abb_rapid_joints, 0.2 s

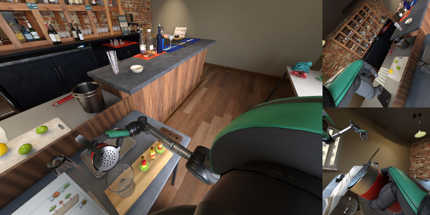R joints 20 12 -18 72 111 -83 -63, 408 3 194, -36 80 -48, 34 60 73, 75, tips 15 6 125, 20 98 125, 4 94 126, -12 93 122, -28 93 108. L joints 86 116 -42 122 109 -70 -4, 321 421 580, 35 11 -93, -91 28 -31, 14, tips 15 -26 124, 15 -67 125, 7 -43 74, -10 -40 66, -22 -39 60. Torso joints 459. Base. Head -36 39. Camera 70 -50 648, 63 -45 -64, -59 -81 0
T_ROB_R: MoveAbsJ [20.0,12.5,-17.8,72.0,110.7,-82.5,-63.3], vmax, fine, tool0;
T_ROB_R: g_MoveTo 74.8;
T_ROB_R: Set_thumb [14.6,5.9,124.6];
T_ROB_R: Set_index [20.4,97.7,125.3];
T_ROB_R: Set_middle [3.8,93.7,125.9];
T_ROB_R: Set_ring [-12.1,93.3,122.2];
T_ROB_R: Set_little [-28.0,92.5,108.1];
T_ROB_L: MoveAbsJ [85.7,115.6,-42.2,122.1,109.0,-69.6,-3.9], vmax, fine, tool0;
T_ROB_L: g_MoveTo 13.5;
T_ROB_L: Set_thumb [15.1,-26.5,123.8];
T_ROB_L: Set_index [15.4,-66.9,125.0];
T_ROB_L: Set_middle [6.6,-43.2,74.3];
T_ROB_L: Set_ring [-9.6,-40.3,65.7];
T_ROB_L: Set_little [-21.6,-39.4,59.6];
Set_torso [458.9];
Set_base [0.0,0.0,0.0];
Set_head [-35.9,39.4];

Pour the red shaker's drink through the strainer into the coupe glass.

T_ROB_R: MoveAbsJ [18.7,12.6,-16.9,74.4,110.8,-83.0,-67.7], vmax, fine, tool0;
T_ROB_R: g_MoveTo 59.8;
T_ROB_R: Set_thumb [15.3,41.9,118.6];
T_ROB_R: Set_index [21.3,85.7,126.5];
T_ROB_R: Set_middle [4.9,79.5,125.4];
T_ROB_R: Set_ring [-12.3,88.5,122.5];
T_ROB_R: Set_little [-28.0,92.5,108.4];
T_ROB_L: MoveAbsJ [85.8,115.7,-42.2,122.2,109.1,-69.6,-3.9], vmax, fine, tool0;
T_ROB_L: Set_index [15.3,-66.8,125.0];
T_ROB_L: Set_middle [6.6,-43.1,74.3];
T_ROB_L: Set_little [-21.4,-39.2,58.9];
Set_head [-35.8,39.4];
